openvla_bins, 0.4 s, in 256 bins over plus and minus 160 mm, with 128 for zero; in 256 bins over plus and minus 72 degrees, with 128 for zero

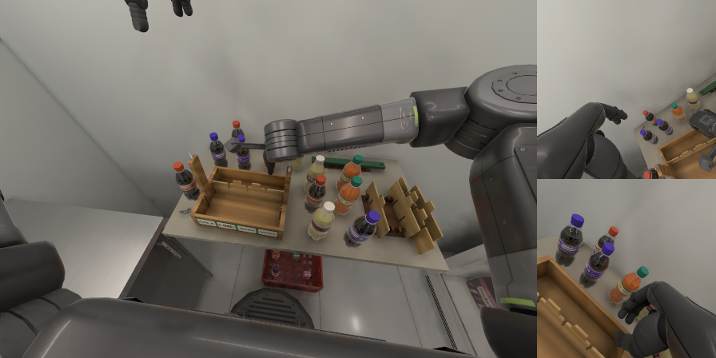R 6 -37 561, -3 60 80, -2 -80 60, 17, tips 15 31 125, 23 63 126, 7 62 125, -10 40 65, -21 40 59. L -147 -235 251, 0 64 76, -12 76 -64, 96, tips 15 12 123, 24 -105 124, 6 -106 125, -10 -40 66, -22 -39 60. Head 7 50. Camera 1483, 0 -64 -77

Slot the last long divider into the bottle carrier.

197 103 120 127 111 107 44 128 128 128 128 128 128 128 128 128 128 128 129 128 127 129 129 128 128 128 128 128 255 128 128 128 128 128 128 128 128 128 128 128 128 128 128 128 128 128
